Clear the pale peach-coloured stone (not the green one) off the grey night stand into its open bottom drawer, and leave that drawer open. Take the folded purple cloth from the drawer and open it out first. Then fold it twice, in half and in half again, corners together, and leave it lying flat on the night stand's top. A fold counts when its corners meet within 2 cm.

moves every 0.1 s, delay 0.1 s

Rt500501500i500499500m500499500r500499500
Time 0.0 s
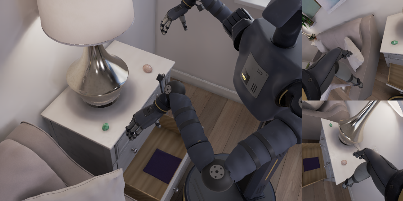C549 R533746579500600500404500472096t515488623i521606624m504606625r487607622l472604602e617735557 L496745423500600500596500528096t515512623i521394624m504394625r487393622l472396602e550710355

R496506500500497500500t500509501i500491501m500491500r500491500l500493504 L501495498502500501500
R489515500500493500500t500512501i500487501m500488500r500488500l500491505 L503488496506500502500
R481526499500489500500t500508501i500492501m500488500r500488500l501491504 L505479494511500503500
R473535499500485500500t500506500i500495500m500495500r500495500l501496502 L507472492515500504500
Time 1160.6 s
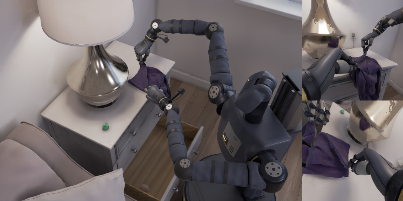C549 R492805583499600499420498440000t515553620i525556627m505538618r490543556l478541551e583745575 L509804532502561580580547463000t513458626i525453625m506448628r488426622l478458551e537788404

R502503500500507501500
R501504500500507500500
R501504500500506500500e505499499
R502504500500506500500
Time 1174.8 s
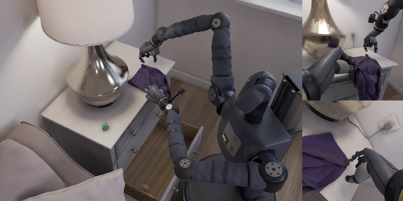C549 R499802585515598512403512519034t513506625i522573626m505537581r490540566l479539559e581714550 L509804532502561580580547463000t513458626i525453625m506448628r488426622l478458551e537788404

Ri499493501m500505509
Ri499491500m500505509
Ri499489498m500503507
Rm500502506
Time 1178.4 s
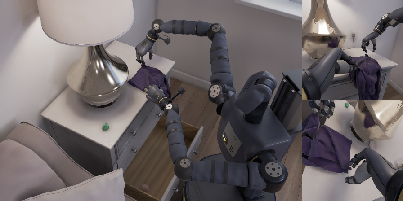C549 R494805586499599510424506435039t513503625i521557625m504557625r490540566l479539559e585748576 L509804532502561580580547463000t513458626i525453625m506448628r488426622l478458551e537788404

R500500500500497500500
R500500500
hold
hold
R500506500
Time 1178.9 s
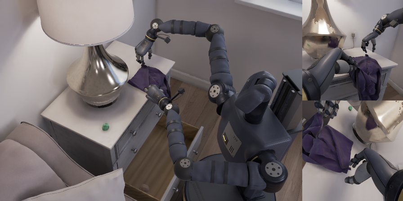C549 R493805586498599510428506431039t513503625i521557625m504557625r490540566l479539559e584749577 L509804532502561580580547463000t513458625i525453625m506448628r488426622l478458551e537788404

R500511500
R500513499499499500500
R500513499
R500512500500500501500
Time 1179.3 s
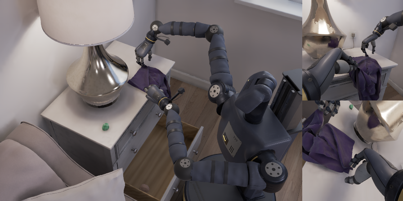C549 R493809586498600509428505431039t513503625i521557625m504557625r490540566l479539559e584751577 L509804532502561580580547463000t513458625i525453625m506448628r488426622l478458551e537788404

R500509500
R500505500
hold
hold
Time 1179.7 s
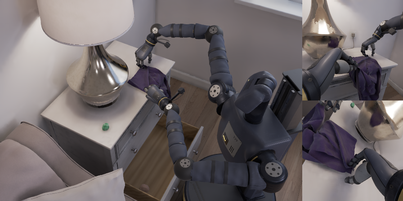C549 R493813586497600509428505431039t513503625i521557625m504557625r490540566l479539559e584752578 L509804532502561580580547463000t513458625i525453625m506448628r488426622l478458551e537788404

hold
hold
R500501500
R500502500
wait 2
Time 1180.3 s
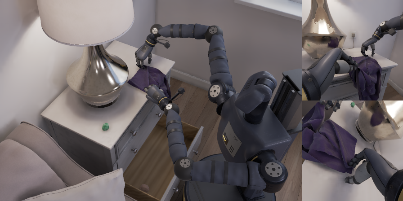C549 R493814586497600509428505431039t513503625i521557625m504557625r490540566l479539559e583752578 L509804532502561580580547463000t513458625i525453625m506448628r488426622l478458551e537788404

R500501499
hold
R500501500
R501501500
hold
